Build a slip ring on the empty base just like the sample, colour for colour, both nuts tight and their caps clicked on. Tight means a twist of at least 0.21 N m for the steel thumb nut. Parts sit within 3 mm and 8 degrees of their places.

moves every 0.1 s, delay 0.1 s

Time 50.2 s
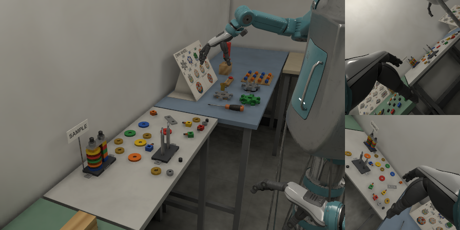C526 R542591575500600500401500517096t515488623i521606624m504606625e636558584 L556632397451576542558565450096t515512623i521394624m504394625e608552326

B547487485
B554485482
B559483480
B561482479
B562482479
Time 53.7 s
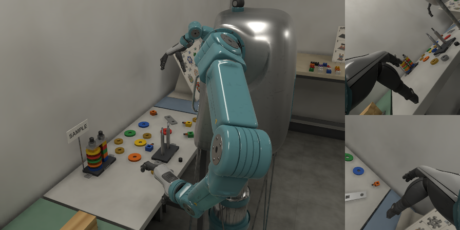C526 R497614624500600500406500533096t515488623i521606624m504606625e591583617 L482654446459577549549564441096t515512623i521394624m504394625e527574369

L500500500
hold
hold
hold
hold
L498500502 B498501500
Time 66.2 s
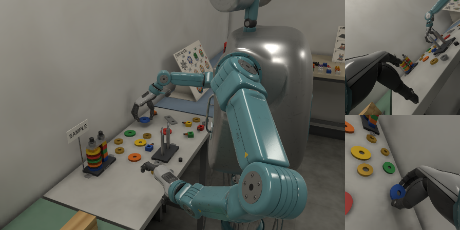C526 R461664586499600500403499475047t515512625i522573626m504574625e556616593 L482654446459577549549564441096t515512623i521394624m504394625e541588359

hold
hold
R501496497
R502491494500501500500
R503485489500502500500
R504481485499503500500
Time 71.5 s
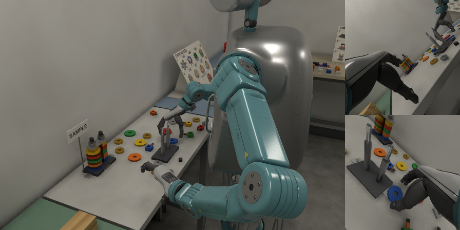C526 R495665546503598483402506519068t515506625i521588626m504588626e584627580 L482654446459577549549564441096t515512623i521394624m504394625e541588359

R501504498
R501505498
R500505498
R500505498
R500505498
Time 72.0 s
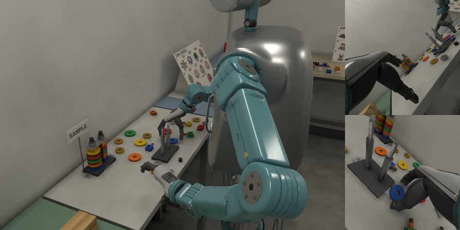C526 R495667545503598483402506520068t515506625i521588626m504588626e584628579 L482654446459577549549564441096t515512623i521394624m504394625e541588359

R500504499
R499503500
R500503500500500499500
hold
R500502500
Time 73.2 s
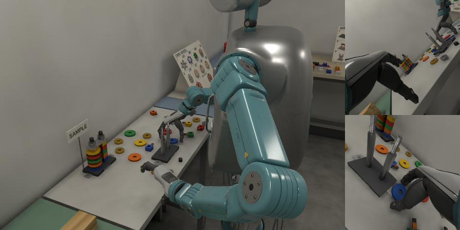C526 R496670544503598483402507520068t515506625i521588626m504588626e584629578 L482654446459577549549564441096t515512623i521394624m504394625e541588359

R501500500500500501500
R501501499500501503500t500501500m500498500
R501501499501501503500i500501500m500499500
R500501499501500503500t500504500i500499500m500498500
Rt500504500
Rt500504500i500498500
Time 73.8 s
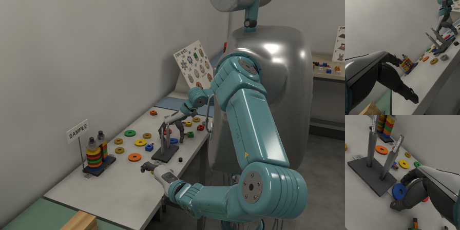C526 R496670544499599484402503520066t515507625i521588626m504587626e587629578 L482654446459577549549564441096t515512623i521394624m504394625e541588359

Rt500498500
Rt500502500m500498500
Rt500501500i500500499
Rt500503500i500498500m500495500
Rt500503500i500496500m500495500
Rt500503500i500495500m500495500
Rt500503500m500495500
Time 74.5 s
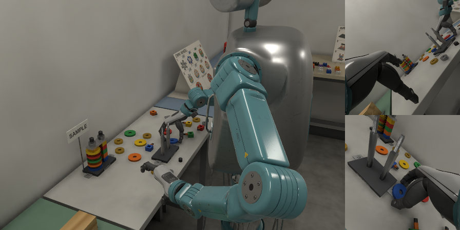C526 R496670544499599484402502520056t515512625i521584626m505581626e587629578 L482654446459577549549564441096t515512623i521394624m504394625e541588359

Rt500503500i500496500m500494500
Rt500504500i500495500m500494500
Rt500499500i500495500m500500499
Ri500495500
Ri500495500
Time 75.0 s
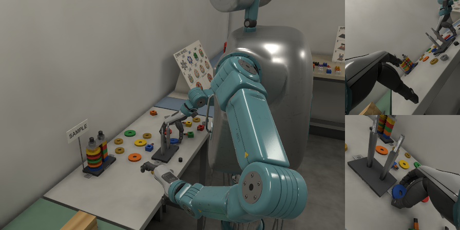C526 R496670544499599484402502520050t516513625i521577626m504578626e587629578 L482654446459577549549564441096t515512623i521394624m504394625e541588359

Ri500494500
Rt500503499i500499499
Rt500507499i500498499m500499500
hold
Ri500496500m500498500
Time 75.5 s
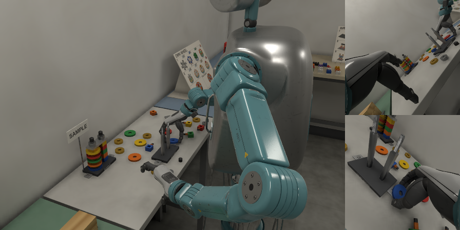C526 R496670544499599484402502520048t515514624i521575625m504578625e587629578 L482654446459577549549564441096t515512623i521394624m504394625e541588359

hold
hold
R500497501
R500493502
R499488503
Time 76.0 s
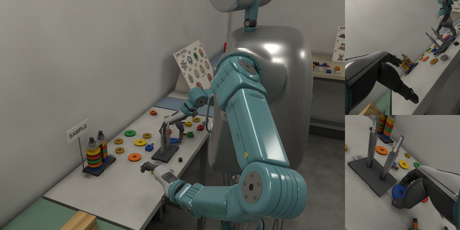C526 R496670544499599484402502520047t515514624i521574626m504577625e587628578 L482654446459577549549564441096t515512623i521394624m504394625e541588359

R499484503e495497507
R498479502501500500500
R498475502503500500500
R497469502505499500500
R495465502507498501500
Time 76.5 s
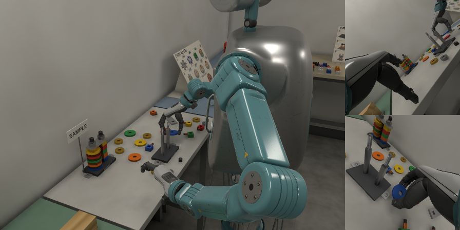C526 R495661545499599486402502520047t515514624i521574626m504577625e584628580 L482654446459577549549564441096t515512623i521394624m504394625e541588359

R495463500508498501500
R495463498508498500500
R493465492507498500500
R491468484506498500500
R491475475504499500500
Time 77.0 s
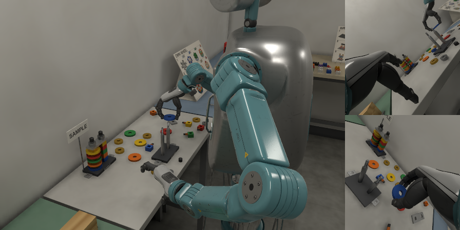C526 R492640544497600499401497516047t515514624i521574626m504577625e570628580 L482654446459577549549564441096t515512623i521394624m504394625e541588359

R491481469
R493489467
R495494467e476502478
R495499470
R495501472t501505500m500498500
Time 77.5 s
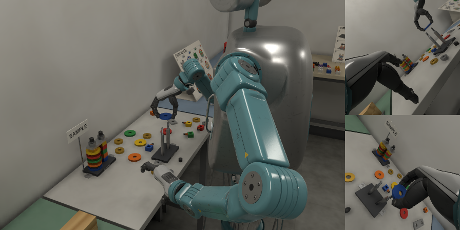C526 R489633530497600502401497516047t515514624i521574626m504577625e553630568 L482654446459577549549564441096t515512623i521394624m504394625e541588359

R495503475
R496503477
R496504482
R496504487
R498504492
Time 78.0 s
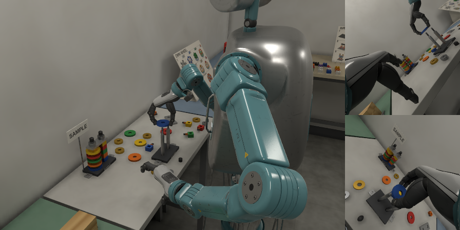C526 R486635517498600502401497516047t516514624i521574626m504577625e547631558 L482654446459577549549564441096t515512623i521394624m504394625e541588359

R499504496
R500503498
hold
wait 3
R500500500501500500500
R499501500
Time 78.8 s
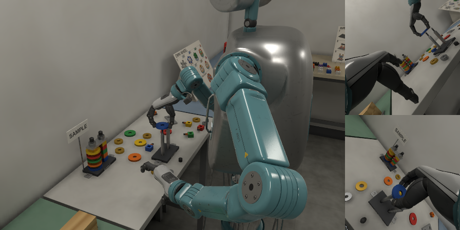C526 R486636515497600502401497516047t516514624i521574626m504577625e547631557 L482654446459577549549564441096t515512623i521394624m504394625e541588359

R499502499502500501500
R499503499
R500504500
R500506500
R500506500
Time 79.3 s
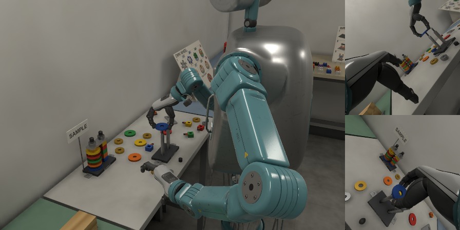C526 R485637515497600504401496516047t516514624i521574626m504577625e547631557 L482654446459577549549564441096t515512623i521394624m504394625e541588359

R501506500
R500506500
R500507501
R500506501
R500506501
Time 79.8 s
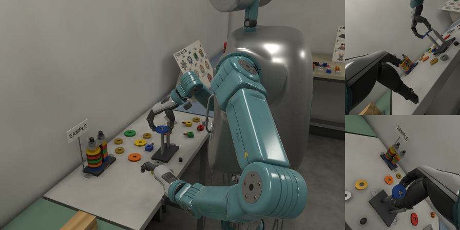C526 R485641515496600504401496516047t516514624i521574626m504577625e550632558 L482654446459577549549564441096t515512623i521394624m504394625e541588359

R500506500
R500506500
R500506499
R500505499
R500505500
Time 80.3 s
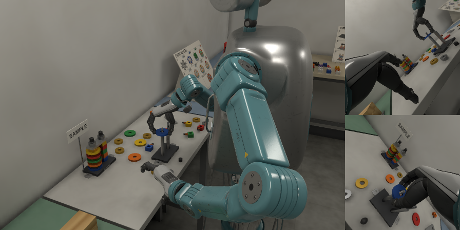C526 R485644515497600504401496516047t516514624i521574626m504577625e551632559 L482654446459577549549564441096t515512623i521394624m504394625e541588359

R500505500
R500506500
R500506500
R500506501
R500505501
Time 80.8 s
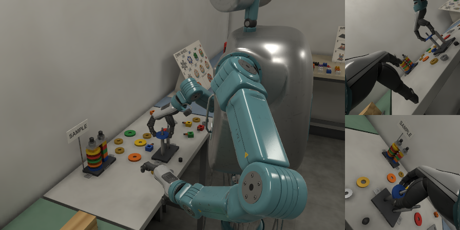C526 R485647515497600504401496516047t516513624i521574626m504577625e553633559 L482654446459577549549564441096t515512623i521394624m504394625e541588359

R500506500
R499506500
R499506500t498506499
R499505500
R500506500
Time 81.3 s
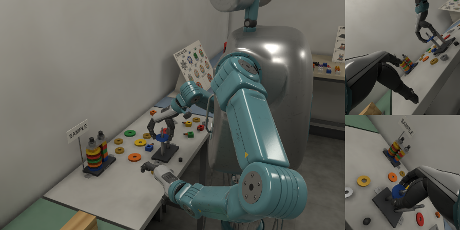C526 R485650515497600504401496516047t516513624i521574626m504576625e554633559 L482654446459577549549564441096t515512623i521394624m504394625e541588359

R500506500
R500506500e501499505
R500506500
R500506501
R500507501
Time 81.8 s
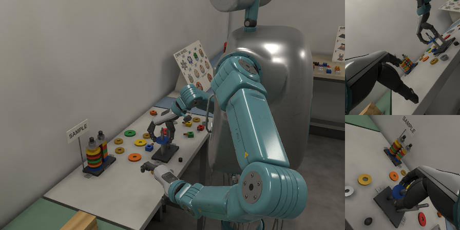C526 R485653515496600504401496516047t515513624i521574626m504577625e555633561 L482654446459577549549564441096t515512623i521394624m504394625e541588359

R499507500
R499506500t501506500
hold
hold
hold
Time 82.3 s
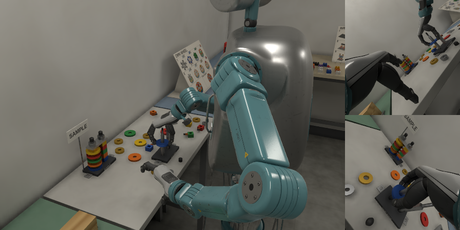C526 R485656515497600504401496516047t516513624i521574626m504576625e557633561 L482654446459577549549564441096t515512623i521394624m504394625e541588359

Rt500503500i500498500
Rt499500500i500499500m500501500
Rt500499500i500501500
Rt500498500i500502500m500502500
Rt500498500i500503500m500503500
Rt500497500i500503500m500503500
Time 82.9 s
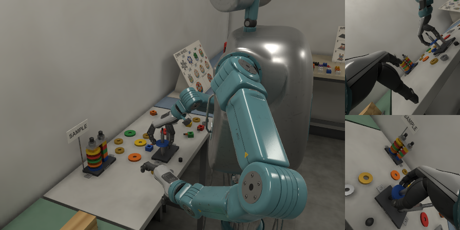C526 R485656515496600504401496516051t516511624i521575626m504578625e557633561 L482654446459577549549564441096t515512623i521394624m504394625e541588359

Rt500495500i500510500m500507500
Rt500498500
hold
hold
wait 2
R500494500
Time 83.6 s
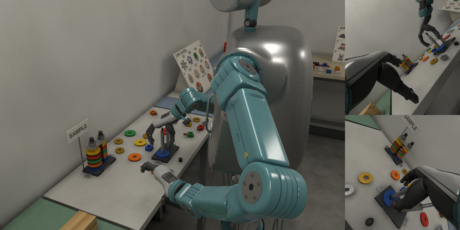C526 R485656515496600504401496516063t516508624i521585626m504585625e556633561 L482654446459577549549564441096t515512623i521394624m504394625e541588359

R501487500
R500480499
R500475500
R500467500
R499461500500499500500
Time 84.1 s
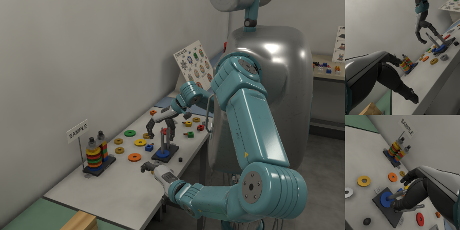C526 R485650514496600504401496516063t516508624i521585626m504585625e553633560 L482654446459577549549564441096t515512623i521394624m504394625e541588359

R492463505500495499500
R484471510499490498500e475488510
R477483516499485498500e477483527
R473493519499482498500t499502500i500499500m500499500e483482535
R471498520499481498500t500505500
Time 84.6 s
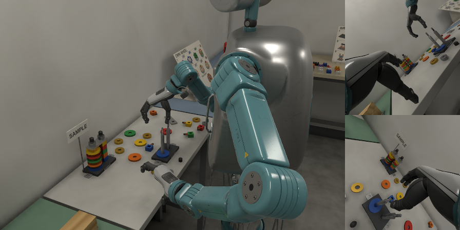C526 R480632518498600503400498502063t516508624i521585626m504585625e542627562 L482654446459577549549564441096t515512623i521394624m504394625e541588359

R471499520498481499500t500502500
R471502520498482499500t500503500i500499500m500499500
R472507521499482500500t499500500i500498500m500498500
R471512521499481500500t500503500m500499500
R471515522499481500500t500501500m500498500
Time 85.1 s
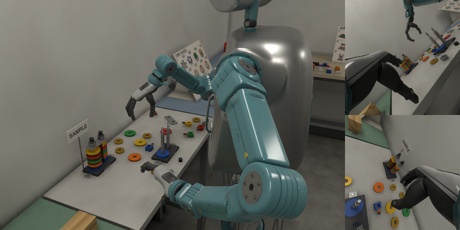C526 R465633528500600501405500469058t515511624i521584626m504584625e537620575 L482654446459577549549564441096t515512623i521394624m504394625e541588359

R470518521499481501500t500502500
R470520520500481501500t499500500i500498500m500498500
R469520518500481501500t500504500
R469520517500482501500t500501500
R471523516500483501500t500503500i500498500m500499500
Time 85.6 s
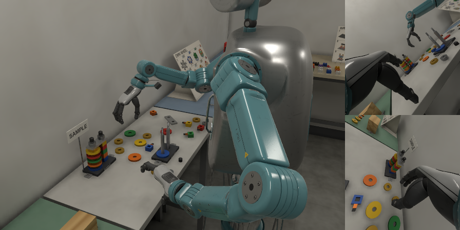C526 R449642539500600499422500438054t515513624i521582626m504582625e531613579 L482654446459577549549564441096t515512623i521394624m504394625e541588359

R473527514500484501500t500499500i500499500
R481530510500488501500
R489530506500493501500
R496528503t500499500
R499524501
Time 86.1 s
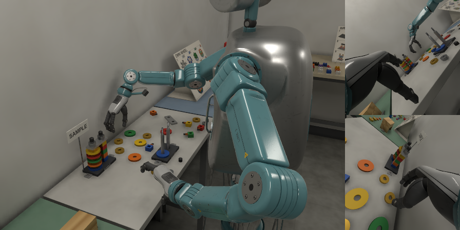C526 R437654545500600498438498421052t515514624i521580626m504581625e520606573 L482654446459577549549564441096t515512623i521394624m504394625e541588359

R500518500501500500500
R500512500
R500506500
hold
hold
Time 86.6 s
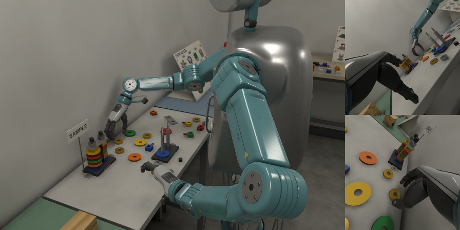C526 R437664545499600499439499421052t515514624i521580626m504581625e520607570 L482654446459577549549564441096t515512623i521394624m504394625e541588359

hold
R500503500
R499506501
R499507500
R499506500500501500500
R499506499
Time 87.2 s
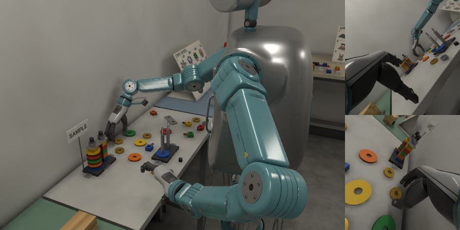C526 R436667545499600499439499421052t515514624i521580626m504581625e519607569 L482654446459577549549564441096t515512623i521394624m504394625e541588359

R499507499
R499506499
R499506500
R499506500
R499505500
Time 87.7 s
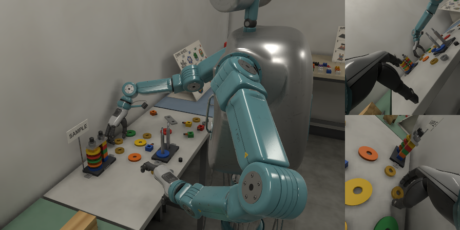C526 R436670545499600499439499421052t515514624i521580626m504581625e518607567 L482654446459577549549564441096t515512623i521394624m504394625e541588359

R499504500
R500502501
R500501501
R500500500
R500500500
hold
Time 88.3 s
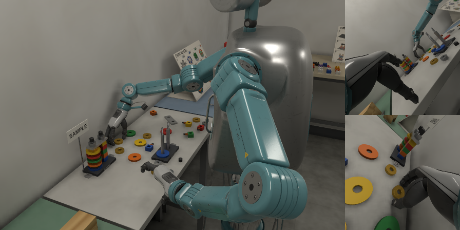C526 R436671545499600499439499421052t515514624i521580626m504581625e517606566 L482654446459577549549564441096t515512623i521394624m504394625e541588359

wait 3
Rt500505500i500495500m500495500
hold
Rt500505500i500495500m500495500
Rt500504500i500494500m500495500
Rt500504500i500494500m500495500
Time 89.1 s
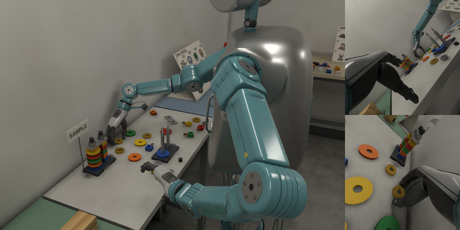C526 R436671545499600499439499421044t515517624i521576626m505576625e517606566 L482654446459577549549564441096t515512623i521394624m504394625e541588359

Rt500504500i500494500m500495500
Rt500505500i500494500m500495500
Rt500499500i500499500m500495500
Rt500499500m500495500
Rt500505499i500495499m500499499
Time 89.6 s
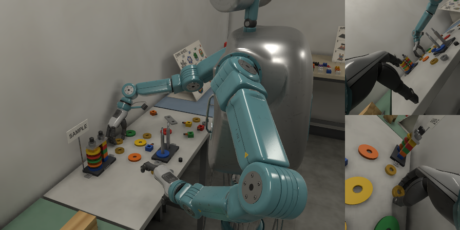C526 R436671545499600499439499421035t515519625i521570626m505569626e517606566 L482654446459577549549564441096t515512623i521394624m504394625e541588359

Rt501511498i500492498
Rt501512498m500500499
Rm500498499
Rt501510499
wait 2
R500499500
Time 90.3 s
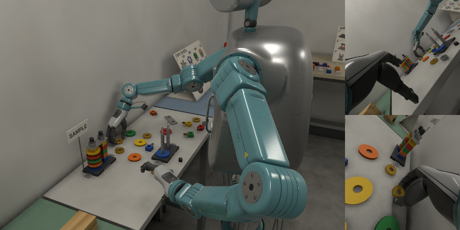C526 R436671545499600499439499421034t515520625i522569626m504568625e517606566 L482654446459577549549564441096t515512623i521394624m504394625e541588359

R500497501
R500494500
R499492500
R500492500
R500492500
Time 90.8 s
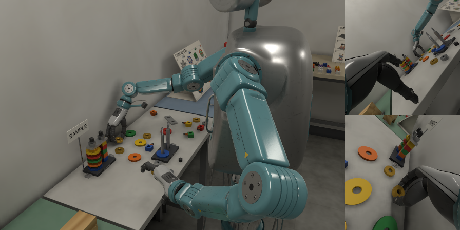C526 R436669545499600499439499421034t515520625i522569626m504568625e518607567 L482654446459577549549564441096t515512623i521394624m504394625e541588359

R500494500
R500495500
hold
hold
hold
R501496499
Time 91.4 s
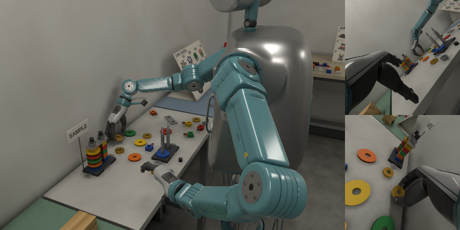C526 R436666545499600499439499421034t515520625i522569626m504568625e518607568 L482654446459577549549564441096t515512623i521394624m504394625e541588359

R503493498500501500500
R505488498500503500500
R507484497500504500500
R509479495500505500500
R513476493500507500500
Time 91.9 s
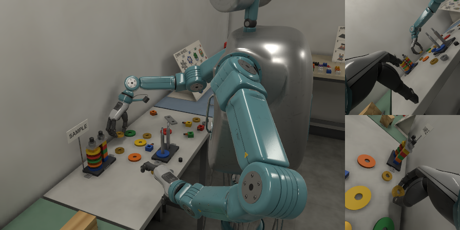C526 R438661544499600499435499424034t515520625i522569626m504568625e522609571 L482654446459577549549564441096t515512623i521394624m504394625e541588359

R518472492500510500500
R523470490500512499500
R527471485499514499500
R530473481499516500500
R531475479500518500500
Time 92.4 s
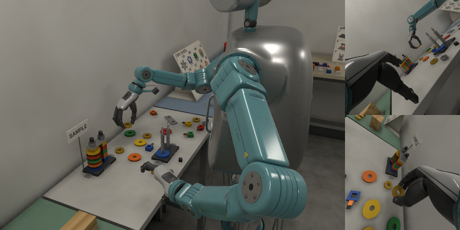C526 R449646538499600500421499439034t515520625i522569626m504568625e532614578 L482654446459577549549564441096t515512623i521394624m504394625e541588359

R531476478500518500500
R532479477499518499500
R534481478499517499500
R534484479500516500500
R533488479500515500500
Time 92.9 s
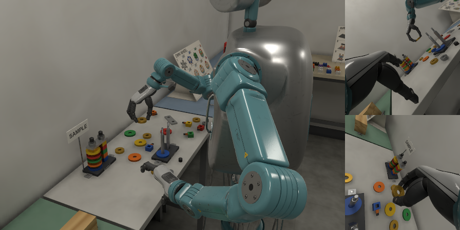C526 R466635527499600499405498467034t515520625i522569626m504568625e539621576 L482654446459577549549564441096t515512623i521394624m504394625e541588359

R530494480500512499500
R527498482500510499500
R524501486500508500500
R521502489500507500500
R517503491499505500500
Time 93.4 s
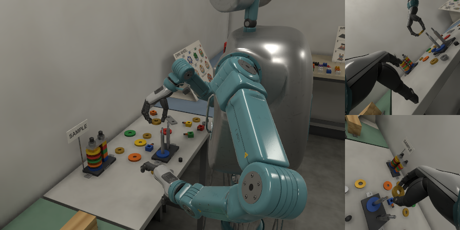C526 R481633519498600500401498487034t515520625i522569626m504568625e543626569 L482654446459577549549564441096t515512623i521394624m504394625e541588359

R513503493499504500500
R508505496
R504505498501501499500
hold
hold
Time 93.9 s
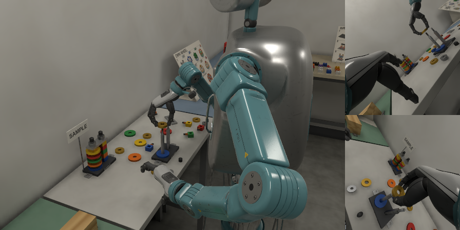C526 R486635516498600499400498492034t515520625i522569626m504568625e547629567 L482654446459577549549564441096t515512623i521394624m504394625e541588359

Ri499492498m500499500
hold
hold
hold
R500501500
R500502499
